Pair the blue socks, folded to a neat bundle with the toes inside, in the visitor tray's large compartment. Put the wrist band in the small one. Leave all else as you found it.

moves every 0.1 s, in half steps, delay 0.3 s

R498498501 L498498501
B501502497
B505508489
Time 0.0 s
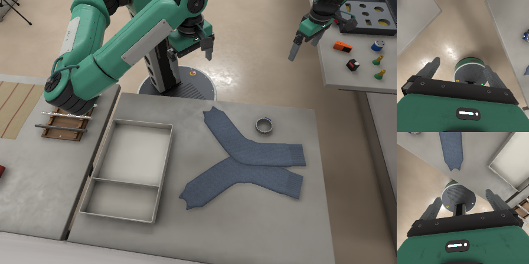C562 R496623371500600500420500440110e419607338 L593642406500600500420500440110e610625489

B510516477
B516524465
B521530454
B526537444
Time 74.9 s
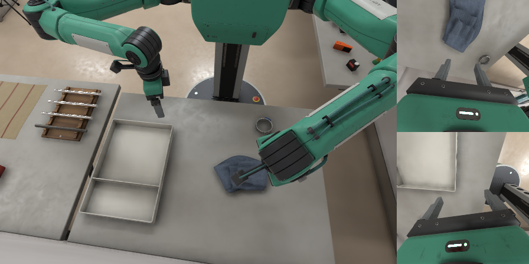C562 R469643353501600500487500599104e390599401 L550641302513594531472473592059e618583340

R541500460498504494500 L572502499513482517500
R545500459500504492495 L570504499511482518500
R544502457500504492500 L568508500511482518500
R546502456500504492494 L565508497511482518500e548522522
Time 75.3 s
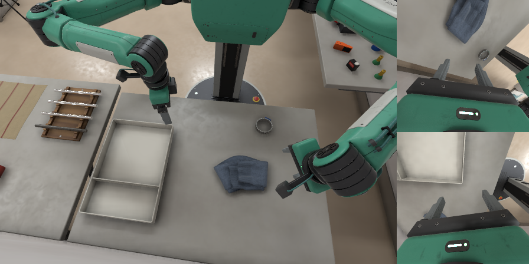C562 R475643347505600500489501599094e394599394 L563640301499592539465463586063e633586344

R548502456500504492500 L563510497513482517500
R548504456499504490493e537506463 L559512496513482517503
R548506456497504490500 L555516497513482517500
R548508458497504490493 L553518498511480518500
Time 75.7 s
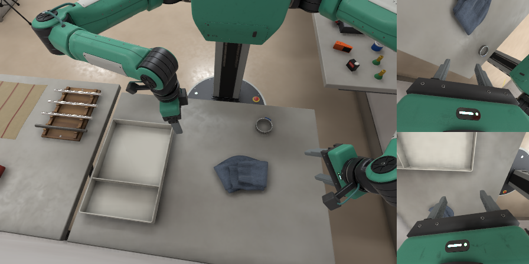C562 R486644336511599500492501600083e401600385 L579642300479586546460450577062e647591349

R548512458499504490500 L549520499511480518500
R548512458499504488493 L546520500511482518500
R548514462499504488500 L539522500511482518500
R544514463499506490493 L537524500514482519500
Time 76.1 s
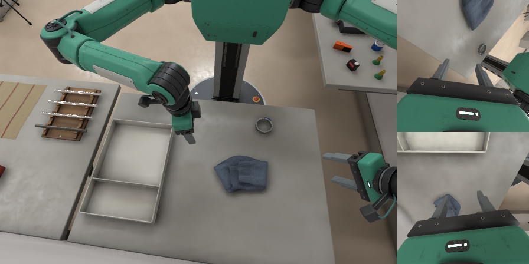C562 R495645328517599499494502600069e409602378 L590644299465579550458439567065e655597354

R544514465499506490500 L532524502514482519505
R543514467499504488493 L527524501511482518503
R542514472499504488500 L521524500511482518500
R538516473499506488493 L519526501513482517500
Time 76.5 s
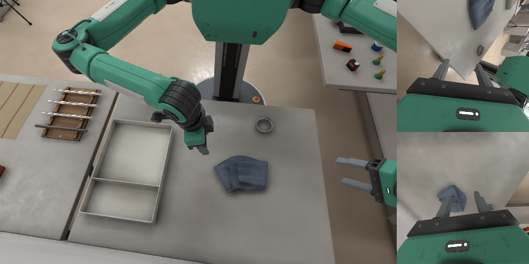C562 R506649318525597499498502600055e417606372 L600650298446568550458427554065e661603358

R539518475499506488500 L515526500513482517500
R535518476499504490493 L510524499511482516500
R532518481499504490500 L506524500511482516500
R528516482499506490494 L504524501511482516505
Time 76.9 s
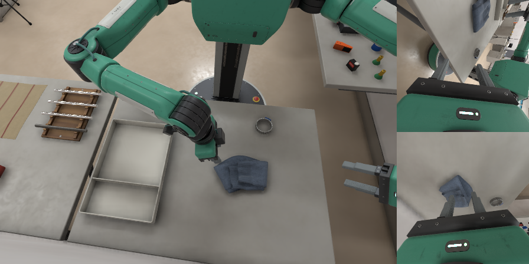C562 R514652311532595498501502600041e423610368 L605655297433556548462418543068e664610361

R525514485499506490500 L501524502511484516500e501546510
R523516487499504490500 L499522502511484516497e501554512
R520514488497504490500 L496522501511484516500e499552513
R518512489497504490500 L496518499511484516500e497546513
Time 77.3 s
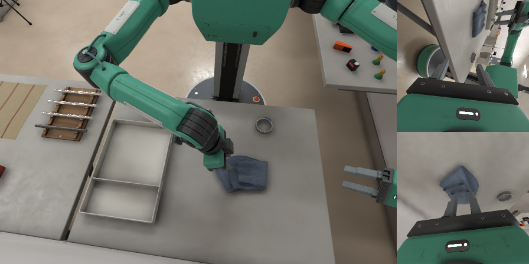C562 R522656306540592496506502600028e428614366 L608662297419542542468410530073e666616364

R514512492499504490500 L492516502511484516500e497546513
R513514494499504490503 L490516503508484514500e498544515
R511512495500504492500 L490514501508486514500e495544514
R508510498500504492496 L490512501508486514500e494542514
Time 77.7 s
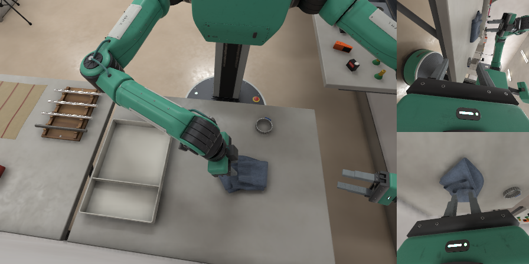C562 R527660303546589494509502600028e430618365 L608666296411529535476405519070e667626367

R506508498500504492500 L490512501510486512500e494542514
R504506499500502492500 L490508503510488512500e495538514
R502508501500502494500e501510502 L490506503508488512500e495534514
R502506499498502494500 L490504501508488512500e495530514
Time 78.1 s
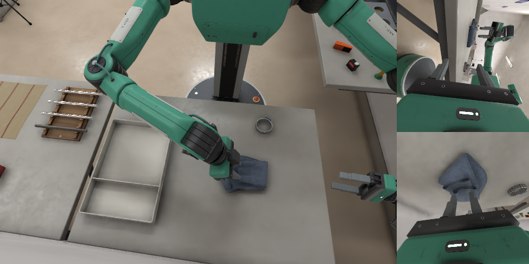C562 R530663301551586493512501599029e431622366 L606670296405518526484402510070e668635371

R502502499499502496500 L490500501507488511500e495526512
R501504502501502496500 L492502500507490509500e496524509
Le495514504
L496498501501498502500
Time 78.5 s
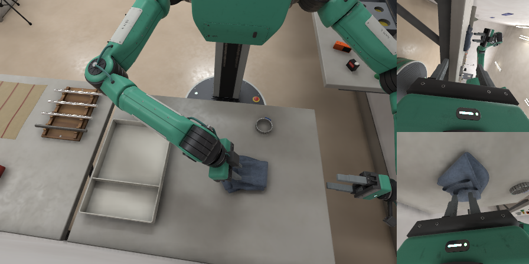C562 R531664300555583492513501599027e430624366 L604672296402508518493400503070e668641375

L497496503
hold
hold
hold
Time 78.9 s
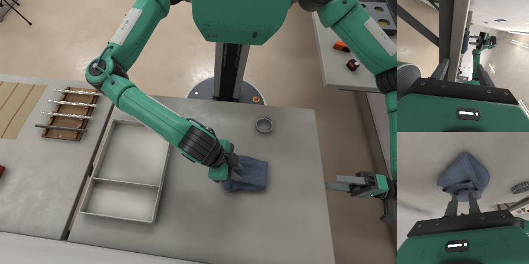C562 R531665300557582492514500599027e430625367 L603672295401503514497400500070e668644377

L497496503
L495496504
hold
hold
hold
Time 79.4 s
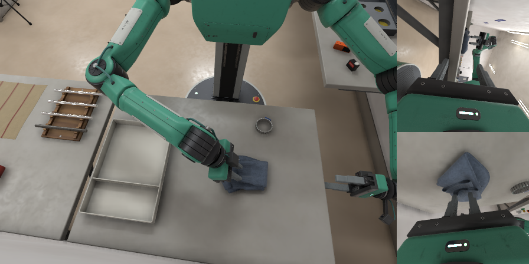C562 R531665300557582492514500599027e430625367 L603672296401503514497400500070e668644377

R505490503
R513484503
R524484504
R530492502
R532502502
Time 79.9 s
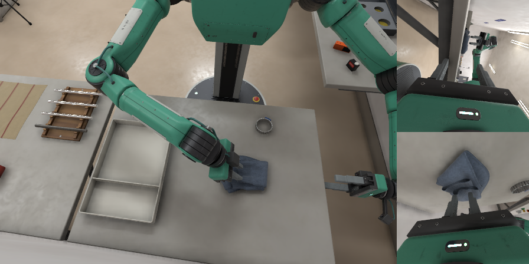C562 R532664301557582492514500599027e430625366 L603672296401503514497400500070e668644377

R530512502
R518518503
R507520504
R495518504
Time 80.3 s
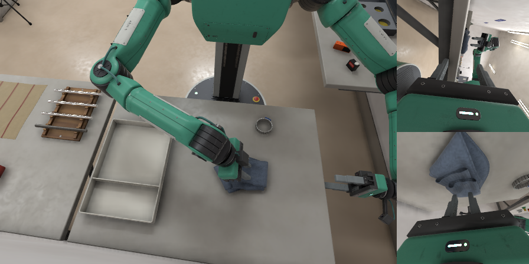C562 R538663300557582492514500599027e434624364 L603672296401503514497400500070e668644377

R487512506
R481506505
R479502506
R481500505
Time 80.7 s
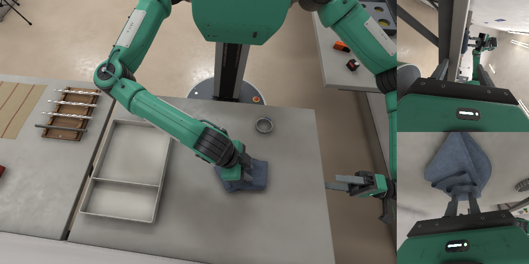C562 R540668301557582492514500599027e436626364 L603672296401503514497400500070e668644377

R481500505
R481500507
R483498507
R489498505
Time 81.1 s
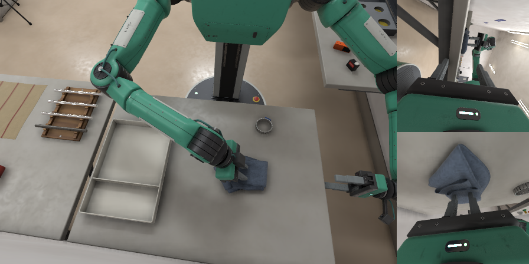C562 R536669302557582492514500599027e433627366 L603672296401503514497400500070e668644377

hold
hold
hold
hold
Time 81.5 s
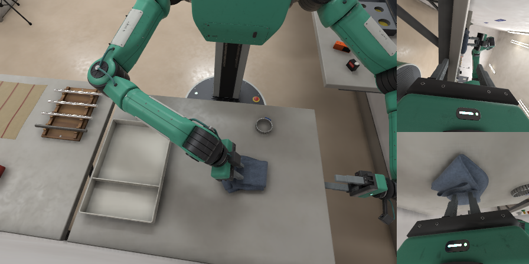C562 R533669302557582492514500599027e431627367 L603672296401503514497400500070e668644377

hold
R499504502
R499510502
R499510502
R498506501
R498504501
R499504502
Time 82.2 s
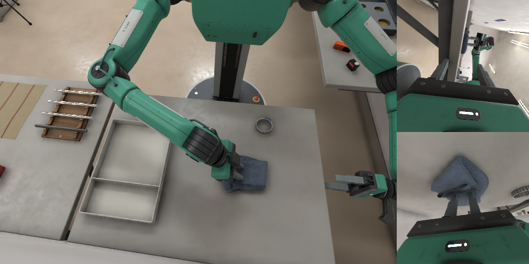C562 R533670302557582492514500599027e431627367 L603672296401503514497400500070e668644377

hold
R499500502498500499497
R502498501498500499509
R508500500500500500500
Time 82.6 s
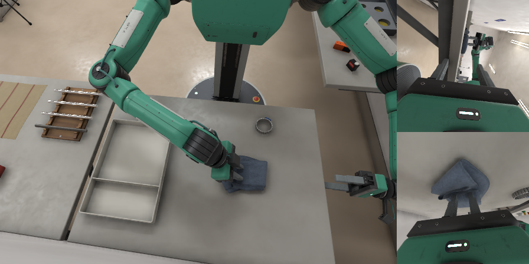C562 R533671302557582492514500599027e431628367 L603672296401503514497400500070e668644377

R515500500
R518500499
R522498498
R527500499
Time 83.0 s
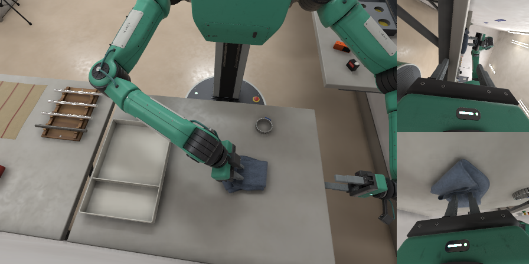C562 R534671302557582491514501599026e431628367 L603672296401503514497400500070e668644377

R529500498
R532498497
R532498497
R532500497
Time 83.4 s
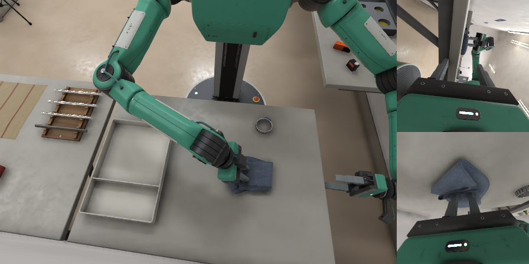C562 R538672301557582492514500599026e435628365 L603672296401503514497400500070e668644377

R532500497
R532498497
R532500497
R528500496
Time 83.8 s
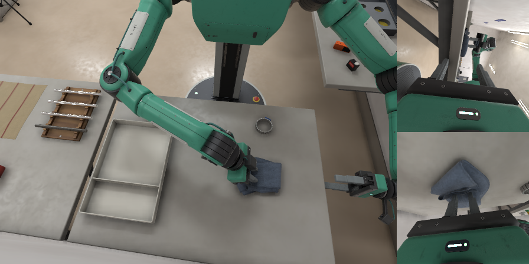C562 R545672300557582492514500599026e441628363 L603672296401503514497400500070e668644377

R516500500
hold
hold
hold
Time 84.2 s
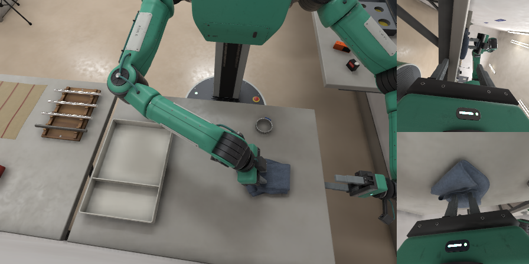C562 R552672299557582492514500599026e447628361 L603672296401503514497400500070e668644377

R501500502
R507500502
R513500501
R518500499
R522500498
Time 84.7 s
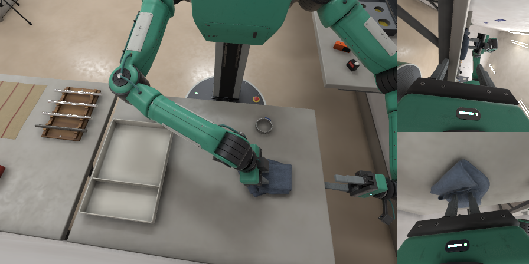C562 R553672299557582492514500599026e447628361 L603672296401503514497400500070e668644377

R527500499
R529500498
R531500498
R532500497
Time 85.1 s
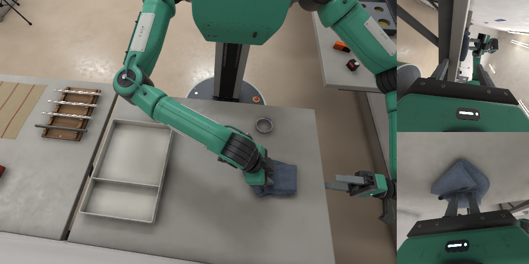C562 R557672299557582492514500599026e451628360 L603672296401503514497400500070e668644377

R535500499
R537500498
R539500498
R538500496
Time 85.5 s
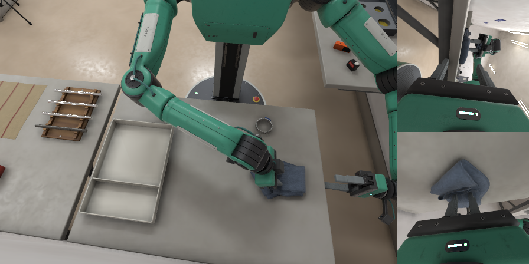C562 R564672298557582492514500599026e457627358 L603672296401503514497400500070e668644377

R540500495
R540500495
R541500497
R539500498
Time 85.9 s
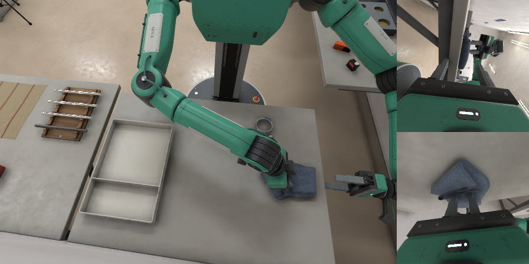C562 R572672296557582492514500599026e465627357 L603672296401503514497400500070e668644377

R539500498
R536498496
R537498498
R534500497
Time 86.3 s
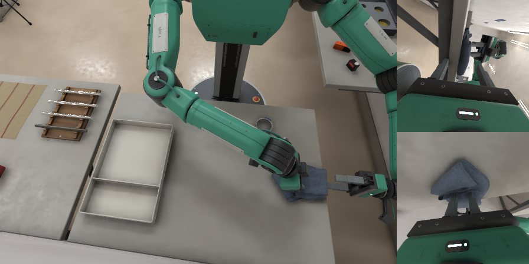C562 R581672295557582492514500599026e474626356 L603672296401503514497400500070e668644377

R532500497
R529498498
R527498499
R524500497
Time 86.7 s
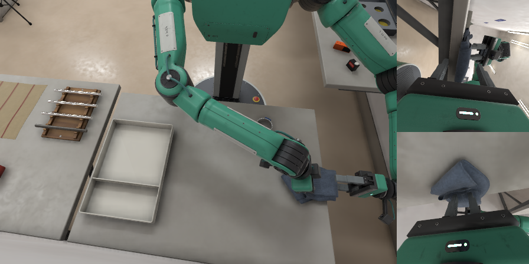C562 R588672294557582492514500599026e483625356 L603672296401503514497400500070e668644377

R520498499
R515498500
hold
R501500502
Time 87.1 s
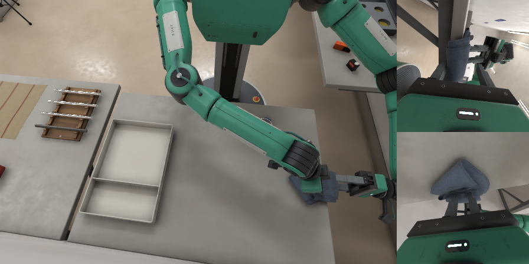C562 R594672293557582492514500599026e490625357 L603672296401503514497400500070e668644377

hold
hold
L502494501
L506492500
L508488500e493510498
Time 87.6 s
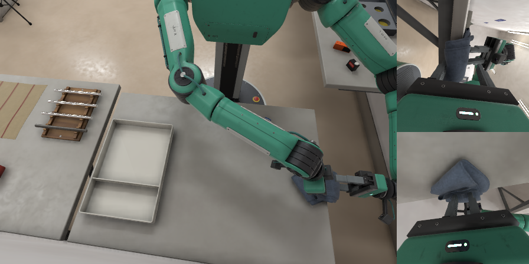C562 R596672293557582492514500599026e492624358 L603672296401503514497400500070e668644377

L506488500e492514500
L506488500e491510498
L506484498e493506498
L504486501e493508498
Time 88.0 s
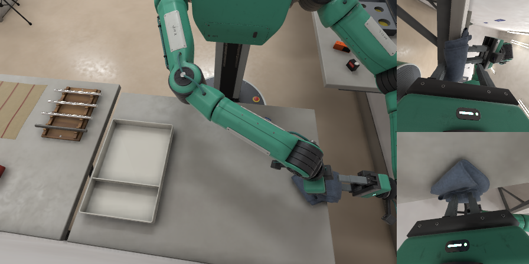C562 R596672293557582492514500599026e492624358 L604671295401503514497400500070e668645378

L504486501e493508498
L504484501e493506498
L502486499e493506496
L498490501e495506495
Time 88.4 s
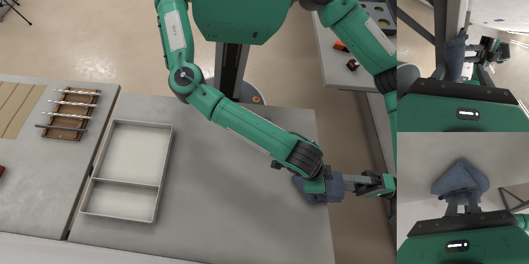C562 R596672293557582492514500599026e492624358 L606669295401503514497400500070e668646378

hold
hold
hold
hold
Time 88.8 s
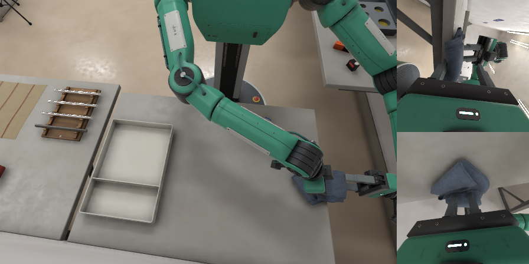C562 R596672293557582492514500599026e492624358 L606667295401503514497400500070e668647379

L495498504
L488500503e489514499
L485500504e487518499
L485498504e487516499
L487494504e489514499
